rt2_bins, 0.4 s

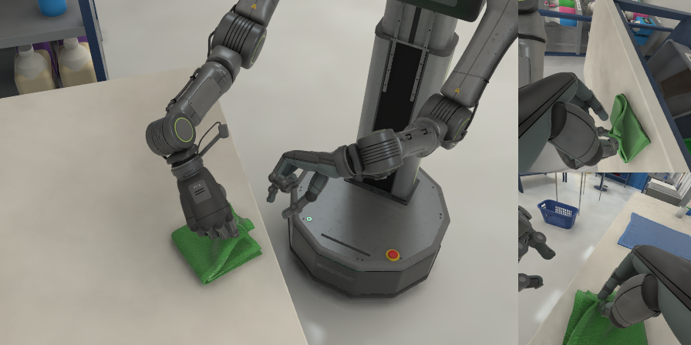R 807 -92 74, -24 22 -95, 67 74 0, 0, tips 11 48 146, 19 64 148, 8 54 74, -12 51 66, -26 49 61. L 723 -25 112, 67 -29 -68, 41 91 1, 19, tips 18 -30 148, 18 -81 149, 8 -52 89, -12 -48 78, -25 -46 71. Camera 1467 323 1120, -59 -32 -74, -48 87 1

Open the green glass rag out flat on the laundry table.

0 128 128 128 128 130 127 255 128 128 128 128 128 128 128 128 128 128 128 128 128 128 128 127 123 125 126 124 120 213 128 128 128 128 128 128 128 128 128 128 128 128 128 128 128
